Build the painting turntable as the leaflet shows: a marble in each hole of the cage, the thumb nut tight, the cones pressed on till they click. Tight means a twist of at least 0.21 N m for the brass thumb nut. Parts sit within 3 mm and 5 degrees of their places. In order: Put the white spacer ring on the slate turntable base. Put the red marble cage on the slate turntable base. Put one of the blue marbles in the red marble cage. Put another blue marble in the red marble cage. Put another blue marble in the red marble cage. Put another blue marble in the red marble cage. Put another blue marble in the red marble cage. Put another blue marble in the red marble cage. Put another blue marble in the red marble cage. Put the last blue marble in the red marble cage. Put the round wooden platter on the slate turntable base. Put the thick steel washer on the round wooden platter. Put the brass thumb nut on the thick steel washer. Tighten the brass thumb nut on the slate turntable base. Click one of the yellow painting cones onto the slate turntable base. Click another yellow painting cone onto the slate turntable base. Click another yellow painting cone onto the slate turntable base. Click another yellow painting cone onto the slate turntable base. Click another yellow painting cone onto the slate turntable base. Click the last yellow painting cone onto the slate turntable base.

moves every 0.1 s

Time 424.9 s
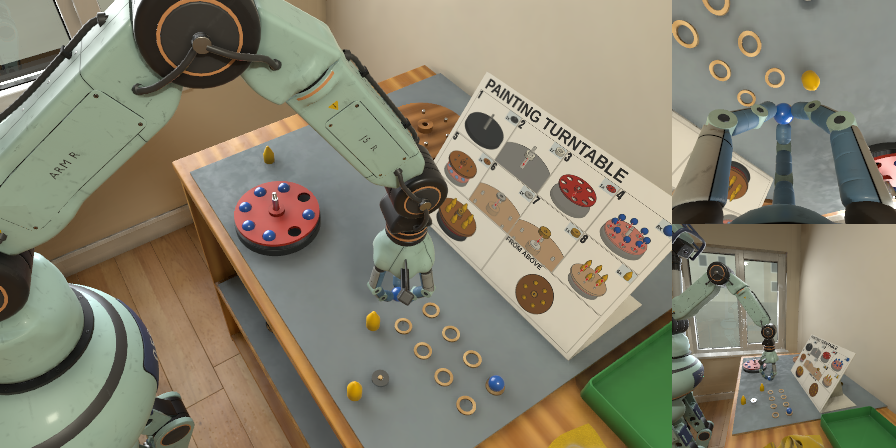C549 R517687378500600499418501557018t500482647i514509647m486508646e464559363

R471497546501505500500
R470498545501505500500
R470498545500504501500t500509496i489491494m510494495
R470499544500504501500i489492494m509495495
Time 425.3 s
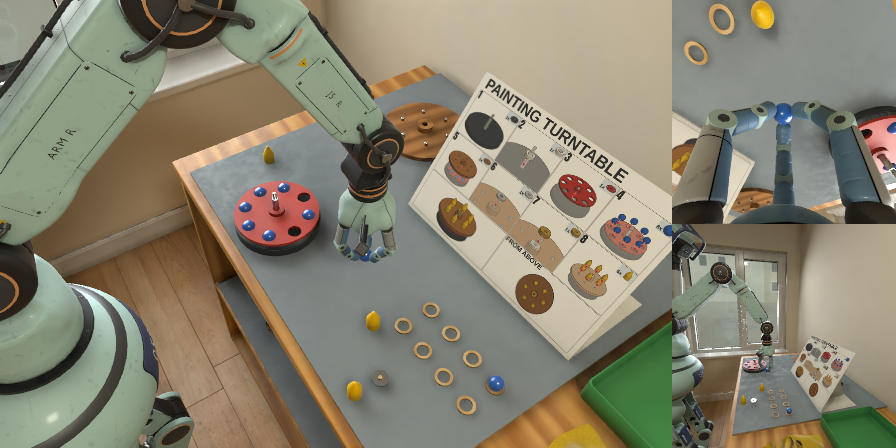C549 R506687395500600499422501562018t500482647i514509647m486508646e457556374

R470499545501505501500i490492494
R471498545501504500500
R471499545501504500500i489492494m510494495
R472500545500504501500i490492495m509495496
